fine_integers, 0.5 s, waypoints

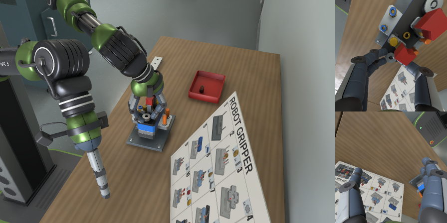R 522 -325 192, 0 0 -100, -72 70 0, 126, tips 0 -75 145, 12 74 147, -12 74 147. L 549 -59 114, -3 -2 -100, 86 50 -4, 19, tips 0 20 145, 12 -16 147, -12 -16 146. Base. Camera 770 -655 692, -19 72 -66, 96 28 3
52215,-32542,19210,-12223,28890,43,12610,0,-7511,14541,1152,7390,14662,-1151,7377,14681,54930,-5939,11358,-15582,-27061,515,1942,0,2041,14508,1152,-1616,14692,-1152,-1606,14647,0,0,0

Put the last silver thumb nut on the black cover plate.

52230,-32562,19201,-12222,28891,46,12610,0,-7503,14547,1151,7324,14713,-1151,7315,14732,56464,-4802,11225,-13063,-28462,455,4305,0,3391,14510,1152,-3480,14553,-1151,-3375,14613,2,-4,1
